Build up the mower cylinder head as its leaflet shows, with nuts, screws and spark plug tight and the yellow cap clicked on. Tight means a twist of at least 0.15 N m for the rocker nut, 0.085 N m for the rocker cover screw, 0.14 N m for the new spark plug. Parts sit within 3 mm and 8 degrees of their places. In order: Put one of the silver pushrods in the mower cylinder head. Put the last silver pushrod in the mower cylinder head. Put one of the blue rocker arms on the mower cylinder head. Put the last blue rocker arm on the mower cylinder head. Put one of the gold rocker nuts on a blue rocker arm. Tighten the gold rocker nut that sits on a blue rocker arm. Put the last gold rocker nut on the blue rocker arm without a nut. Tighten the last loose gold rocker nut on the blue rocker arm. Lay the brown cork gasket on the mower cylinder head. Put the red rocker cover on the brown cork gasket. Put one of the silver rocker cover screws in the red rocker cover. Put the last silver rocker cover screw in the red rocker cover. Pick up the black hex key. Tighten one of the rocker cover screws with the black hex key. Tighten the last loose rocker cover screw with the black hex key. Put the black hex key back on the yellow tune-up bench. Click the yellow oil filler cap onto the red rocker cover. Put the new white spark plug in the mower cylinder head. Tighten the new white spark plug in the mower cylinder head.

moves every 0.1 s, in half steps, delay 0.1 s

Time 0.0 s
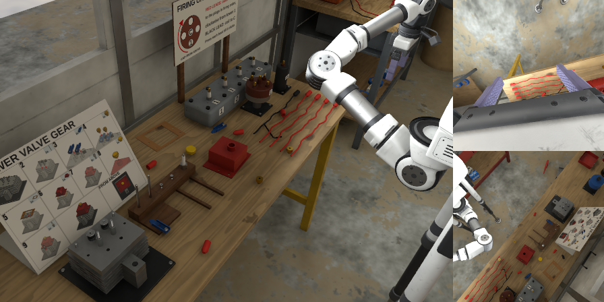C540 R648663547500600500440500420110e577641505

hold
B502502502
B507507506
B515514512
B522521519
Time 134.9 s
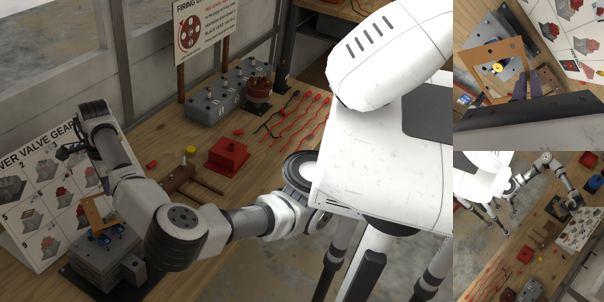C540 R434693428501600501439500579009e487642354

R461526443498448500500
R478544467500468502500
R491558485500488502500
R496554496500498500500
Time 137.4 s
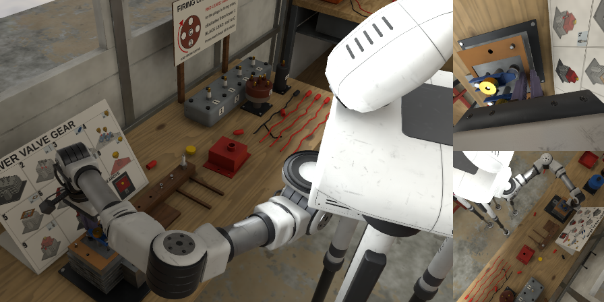C540 R426712417500600500417500556009e487650350

hold
hold
hold
hold
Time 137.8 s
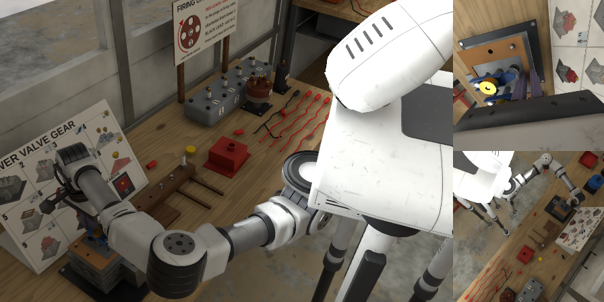C540 R426712417500600500417500556009e487650350

hold
R500500500500500500514
R500500500500500500508
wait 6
R500486500
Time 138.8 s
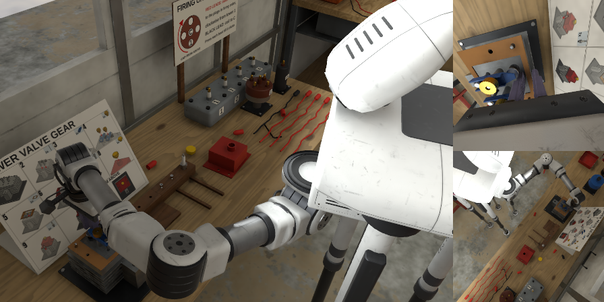C540 R426712417500600500417500556017e487650350

R500468500
R502446500
R508432504500502500500
R523434523500508500500
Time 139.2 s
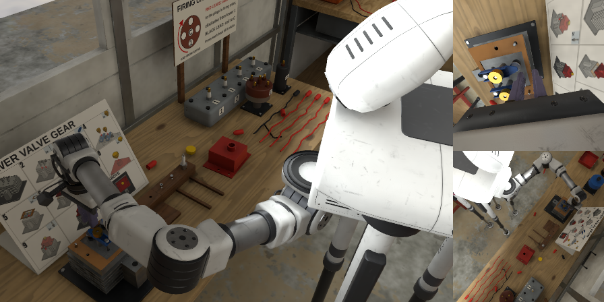C540 R427702418500600500417500556017e488645351

R539448545500516500535
R560468568500524500500
R575484583500528500500
R581498589500530500500
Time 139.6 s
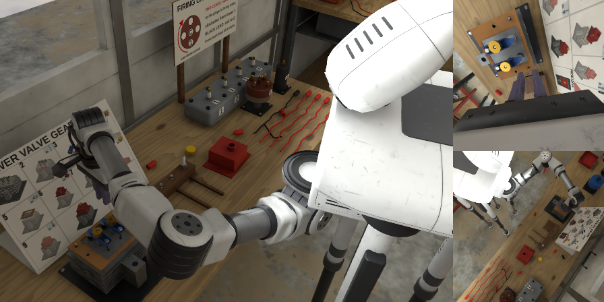C540 R441694434500600500430500571037e488639355

R580506591500532498500
R578512591500532498500e469504544
R576516591500532500500e463514550
R579518589500532500500e454534555
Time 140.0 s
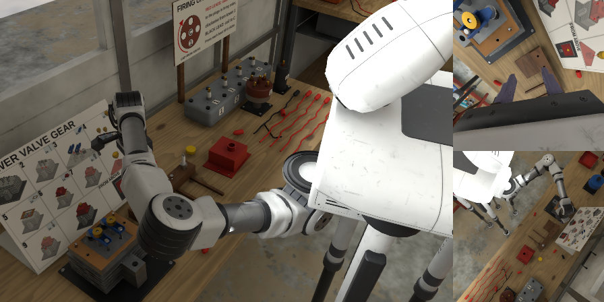C540 R456696451500600499446500584052e481640364

R579520589500532498500e454534563
R581522589502530498500e461518572
R583520589502530500500e469504580
R583520587500532500500e470506588
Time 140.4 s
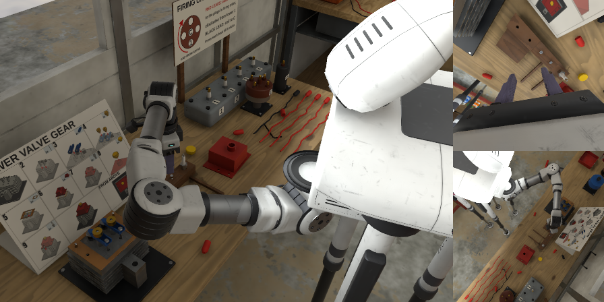C540 R474701470500600500467500595052e473644380

R579522585500532500500
R579522587500530500500
R581520587502530500500
R579520589502532498500
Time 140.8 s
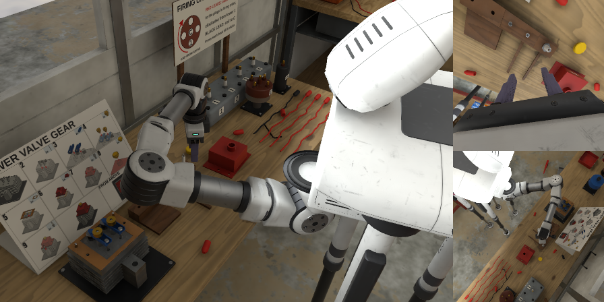C540 R492705489500600499490501600052e468644402

R576522591500532498500
R578524591500530500500
R577526587502530500500
R567532576502526500500
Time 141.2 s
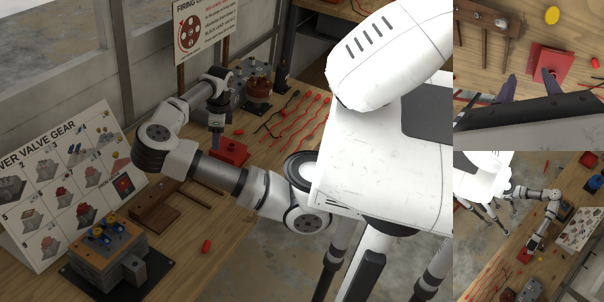C540 R509710509500600499514501599052e470647427

R554538562502522500500e517530579
R534536538502514500500
R515528517
R504514504500502500500
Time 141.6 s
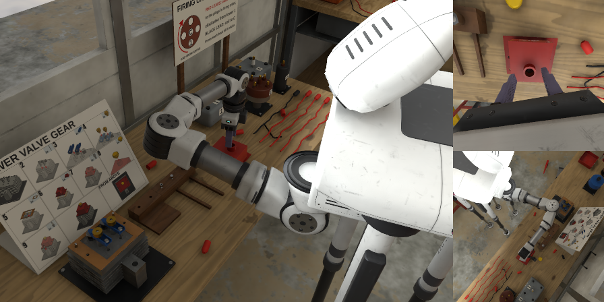C540 R517718518500600500525500597052e473652439

R500504500
hold
hold
R500512498
R502524496
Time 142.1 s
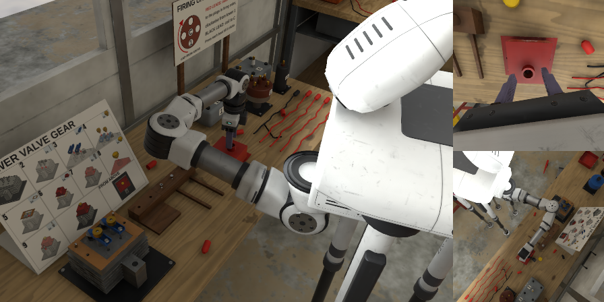C540 R517719518500600499525501597052e473653439

R502530498
R500528500
R500516498
hold
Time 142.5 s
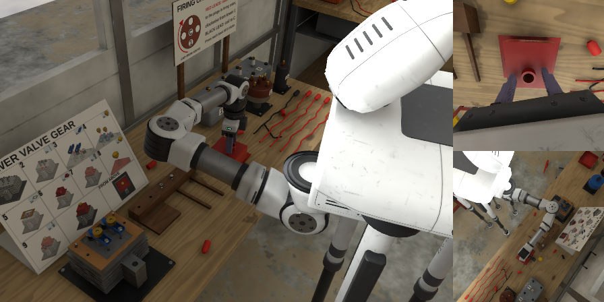C540 R517725517500600499525501597052e472655440

R500500500
R500500500500500500460
R500500500500500500460
R500500500500500500460
hold
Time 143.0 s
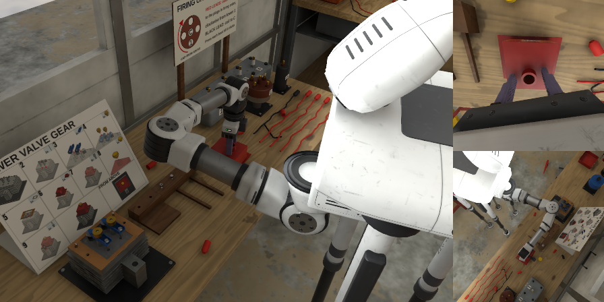C540 R517725517500600499525501597045e472655440

R500500500500500500462
hold
hold
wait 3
R500486500
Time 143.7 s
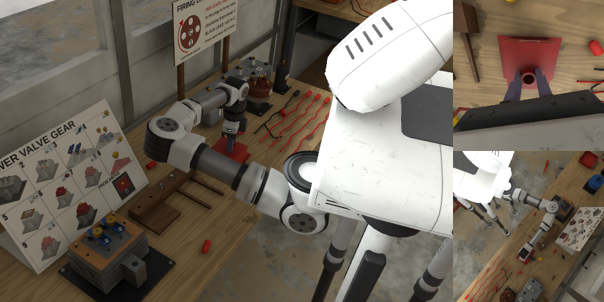C540 R517725517500600499525501597028e472655440

R500466496500502500500
R491440485500512500500
R480420471500524500500
R467414454500538500500
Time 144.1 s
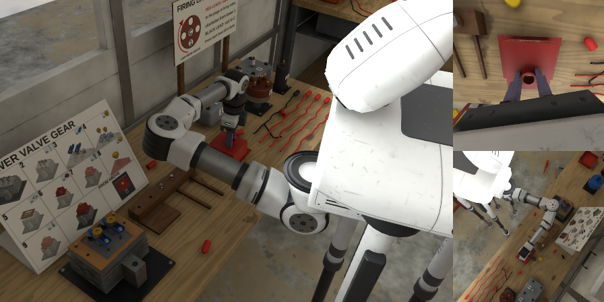C540 R514711513500600500537500593028e472649435

R460418441500548500500
R454426437500554500500
R448432435500558500500e485500421
R446440433500560500500
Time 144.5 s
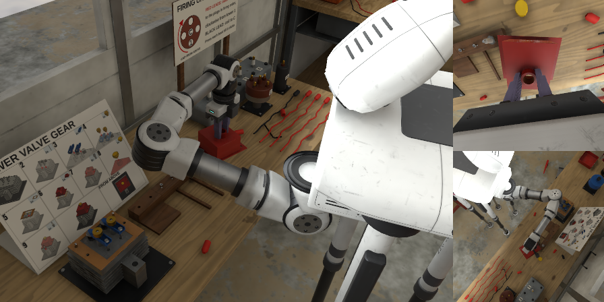C540 R505697501500600500568500574028e469646418

R444450430498562500500
R442458426498564500500
R440464426500564500500e504496412
R441470424500566500500e510490410
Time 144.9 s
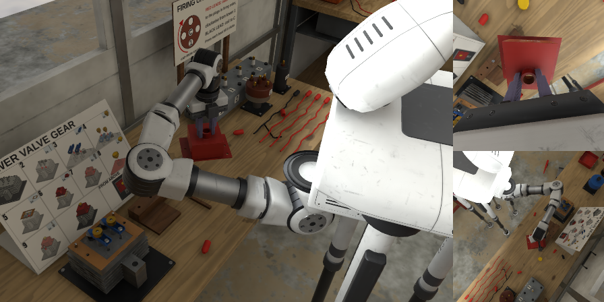C540 R493687485500600500594500534028e468647400

R443476424498566500500e516486411
R441482424498568500500e522486411
R439484424500568500500e527486414
R439486422500568500500e531488416
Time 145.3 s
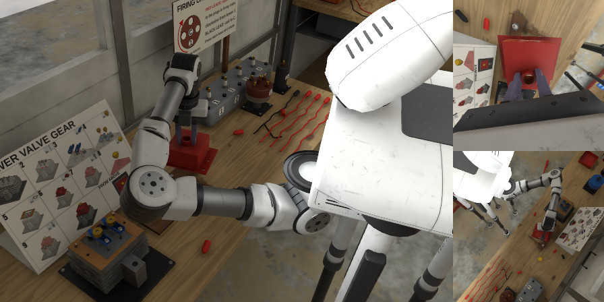C540 R480683468500600500599500484028e472645380

R441488422500568500500e529500426
R443488424500568500500e530500432
R440490426500568500500e534492436
R439492426500566502500e534494442
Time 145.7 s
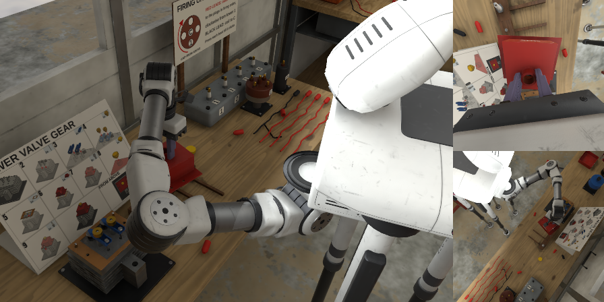C540 R466681451500600500578500438028e479644365

R439492426500568502500e531500448
R439492424498568500500e531498454
R441490422498568500500e535486460
R441488424500568500500e530496462
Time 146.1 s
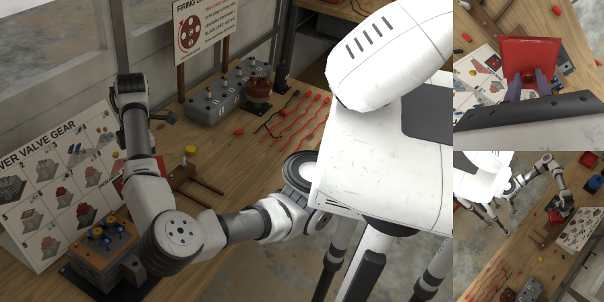C540 R453679435500600500538500408028e486643354

R441488424500568500500e530492468
R442492426500568500500e522502473
R444498428500566502500e517504477
R450512439500556502500e517500481
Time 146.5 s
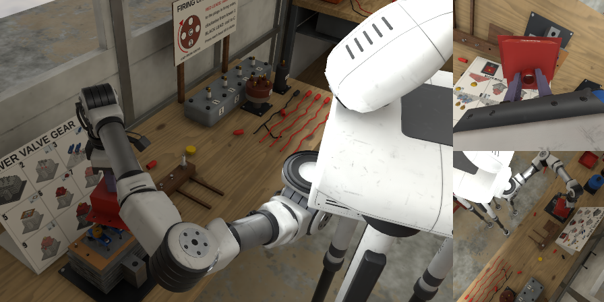C540 R440677419500600501489501401028e491644348

R459528451498544500500e509510487
R478546473498526500500e501526488
R493560492500510500500e499532488
R500554500
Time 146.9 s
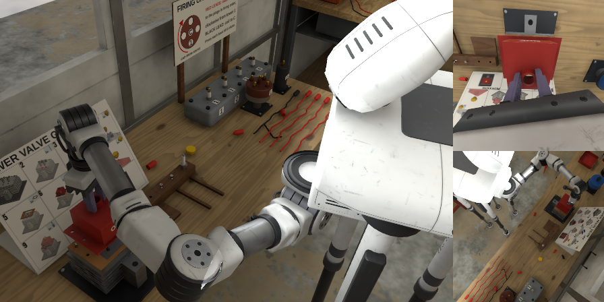C540 R435687412500600500468500405028e492648345

R502536500
R502518500
hold
R500498500
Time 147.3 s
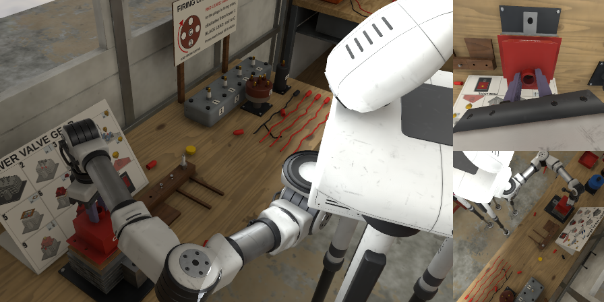C540 R435692412500600500468500405028e492651344

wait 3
R500500500
R502504500
R502508500
R500508498
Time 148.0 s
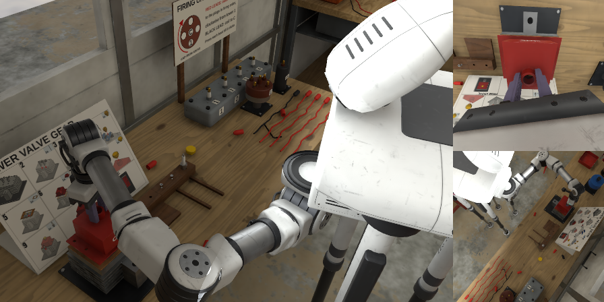C540 R435693412500600500468500405028e492651344

R500506498
R500504500
R500504500
R500504500
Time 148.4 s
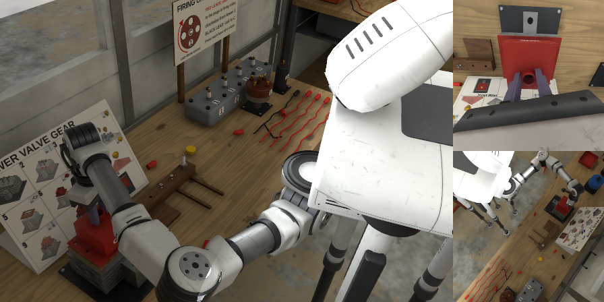C540 R435694412500600500468500405028e492652344

R498508500
R498510500
R498510500
R500510500
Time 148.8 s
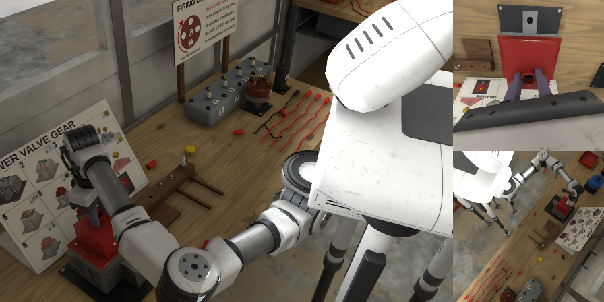C540 R435696412500600500467500405028e492653344

R500508500
hold
hold
R498500500
hold
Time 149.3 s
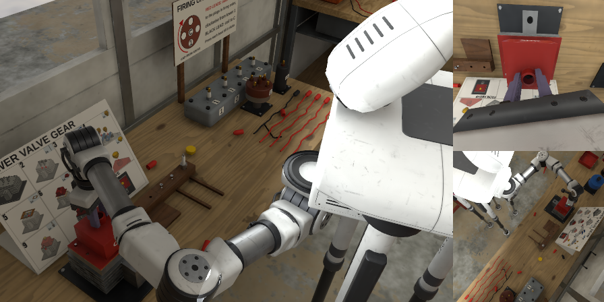C540 R435697412500600500468500405028e492653343

hold
hold
R500498500
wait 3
R500500500500500500515
R500500500500500500513
hold
hold
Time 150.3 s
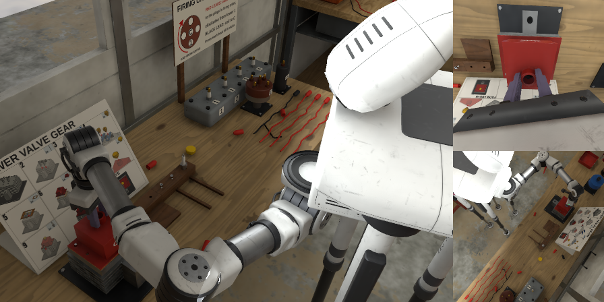C540 R435697412500600500467500405028e492653343

hold
hold
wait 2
R500492500
R502482500
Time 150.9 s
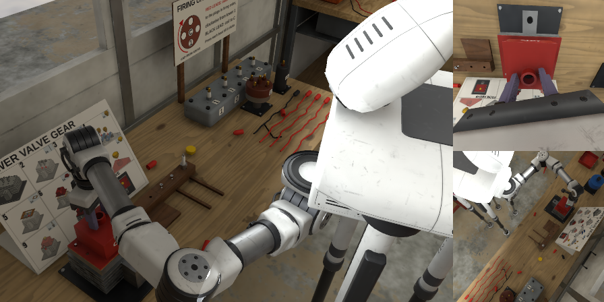C540 R435696412500600500468500405041e492653344

R504462506500496500500
R505448516500490500500
R516464539500478500500
R526492560500464500484
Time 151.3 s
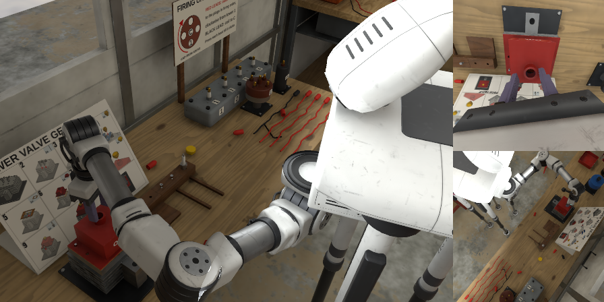C540 R437688416500600500476500403041e491648346

R535518576500454500500
R541534583500450500500
R543542587500448500500
R541544589500448500500
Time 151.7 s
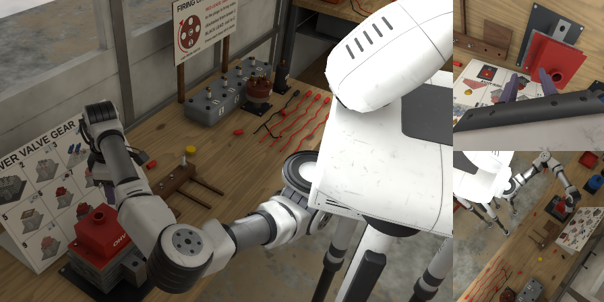C540 R444693431500600500507500400036e486645354

R541548589502448500500
R543550589502448500500
R541552585500448500500
R537554584500448500500
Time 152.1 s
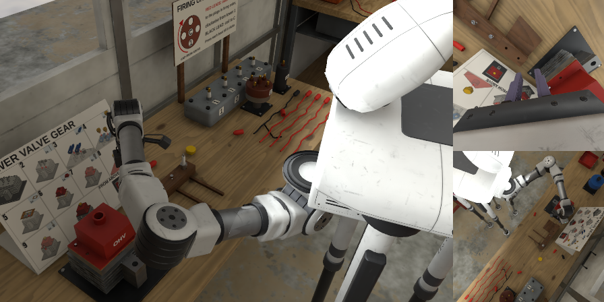C540 R453703450500600500545500411025e479644366

R535556584502448500500
R533558582502450500500
R530558568502458500500
R523554554502468500500
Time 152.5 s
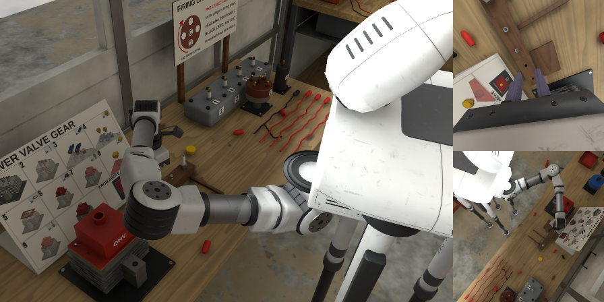C540 R460716468500600500574500433025e472646381

R514542531500480500500
R505530514500490500500
R500516504
hold
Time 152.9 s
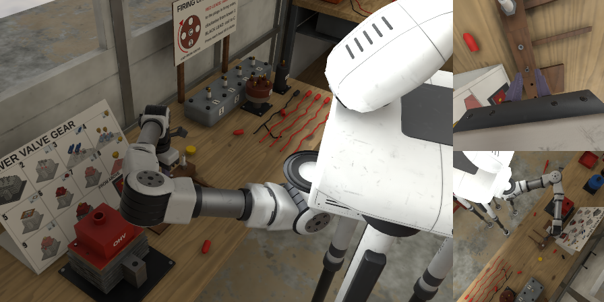C540 R463724474500600499583500444025e470648386

hold
R500508502
R500516502
R500520502
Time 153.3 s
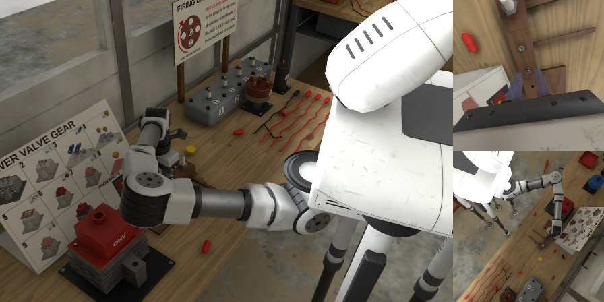C540 R463726474500600500583500444025e469649386

R500518502
R500512502
R500504500
hold
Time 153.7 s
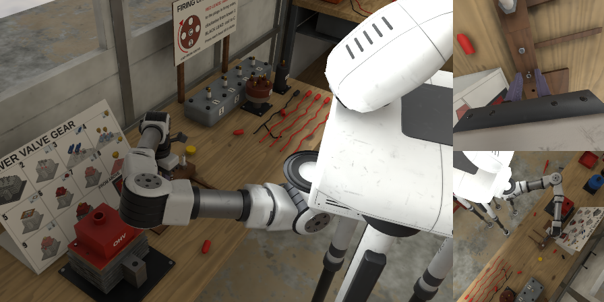C540 R463729474500600500583500444025e469651387

R500500500500500500474
hold
R500500500
hold
hold
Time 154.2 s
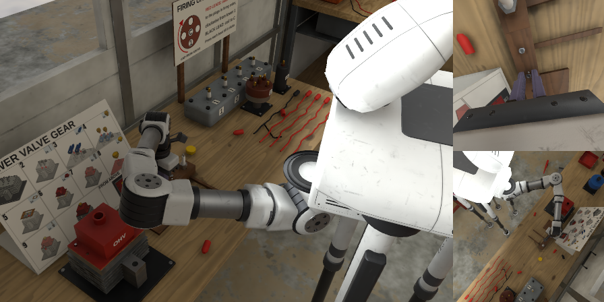C540 R463729474500600500583500444009e469651387

hold
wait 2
R500484500
R500466498500496500500
R495444486500482500500
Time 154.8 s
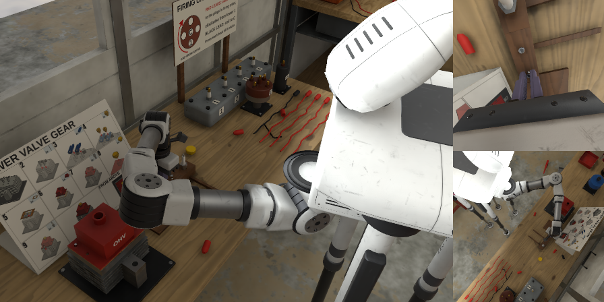C540 R463726474500600500583500444008e470649386

R488430469500464500500
R479430451500444500500e521480447
R474440436500430500500e526486439
R468450430500422500500e526496437
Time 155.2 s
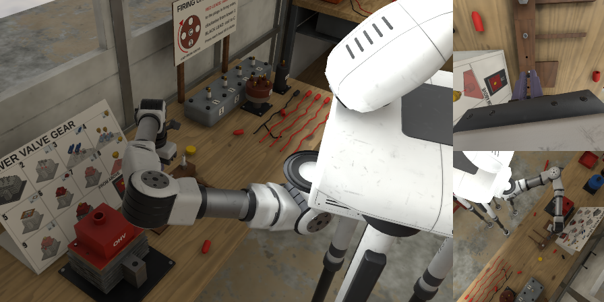C540 R460712466499600500596501473008e474643376

R468452430500420500500e526500441
R466454430500420498500e531486446
R466456430498420498500e527498450
R468454432498420500500e527498456
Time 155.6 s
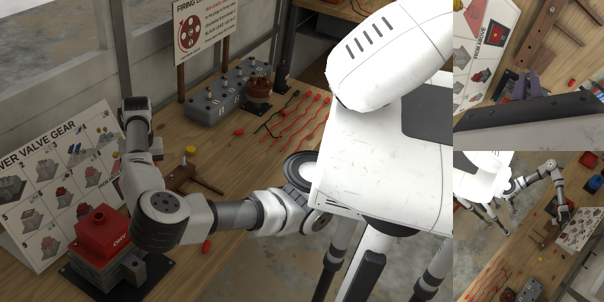C540 R453702451500600500595500533008e481642363

R468454434498420500500
R470452436500420500500e528488466
R470452436500422500500e524500465
R468456434498420500500
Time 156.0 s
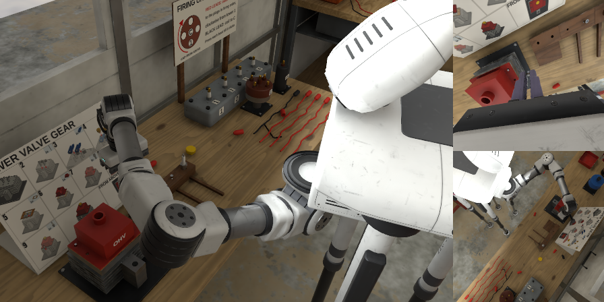C540 R446691437500600500559500581008e487641355

R468458432498418500500
R470464430500418500500e534480474
R470474430500418500500e524504471
R470486430500416500500e522502475
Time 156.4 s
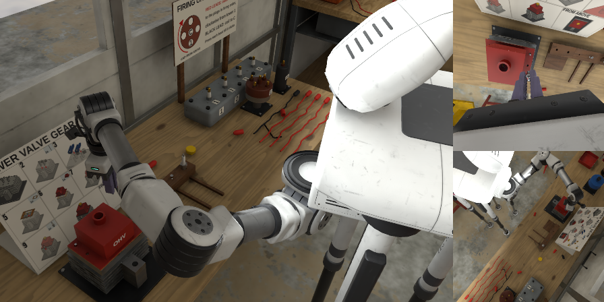C540 R439683422500600500501500600008e494637349

R470498428498416500500
R470514428498416500500
R470530432500420500500e518514475
R474548438500430500500e508538472
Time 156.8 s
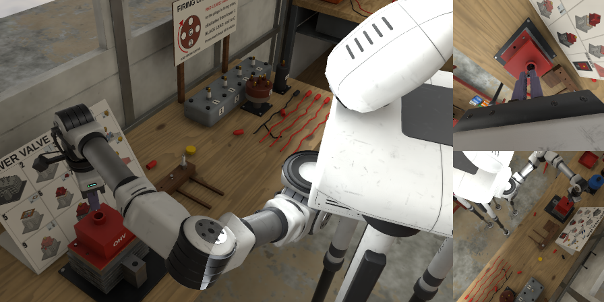C540 R433684407501600500442500581008e499637344

R477562448498442500500e505538476
R486570471498464502500e501532484
R495572492
R500560500500498500500
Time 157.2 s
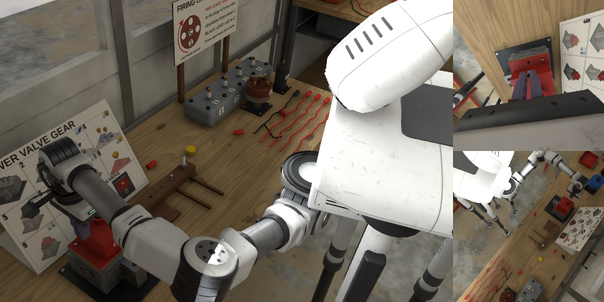C540 R429697398500600500417500556008e499645341

R502544500
R502522500
hold
hold
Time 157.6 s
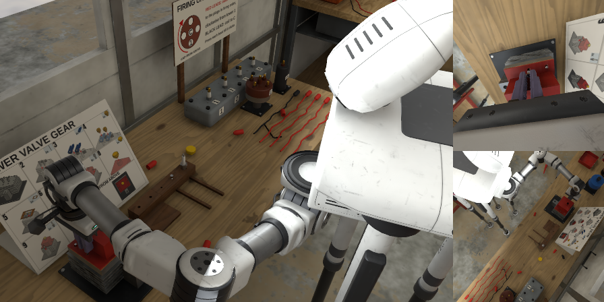C540 R429705398501600500417501556008e498647340

R500500500
R498504500
R498508500
R500508500
R500508500
